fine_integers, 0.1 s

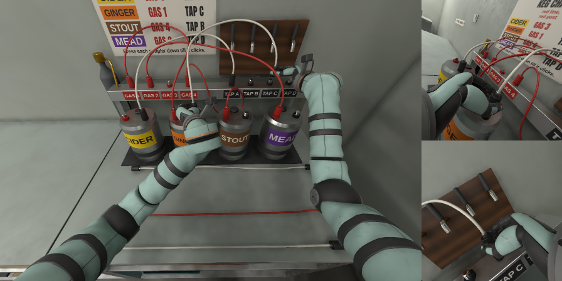R 803 -252 303, 62 75 -21, 77 -64 -2, 17, tips 13 26 104, 17 55 105, 3 55 105. L 665 40 244, 91 -30 -29, -31 -95 2, 16, tips 13 -25 104, 18 -53 105, 3 -55 105. Base. Head 0 32. Camera 215 -20 535, 71 1 -71, 0 -100 -2
80309,-25227,30341,-19047,-8776,-15211,1691,1327,2557,10412,1728,5478,10532,339,5540,10531,66470,3994,24418,23455,-3507,17395,1613,1342,-2533,10445,1806,-5335,10518,311,-5478,10497,0,0,0,-8,5573

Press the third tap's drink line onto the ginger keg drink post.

80582,-24973,30275,-19062,-8785,-15221,244,1476,3922,9963,1696,4469,10234,353,5130,10407,66870,4103,24252,23431,-3528,17383,121,1396,-3829,10049,1748,-4409,10240,345,-5021,10336,-15,11,-1,-23,5575
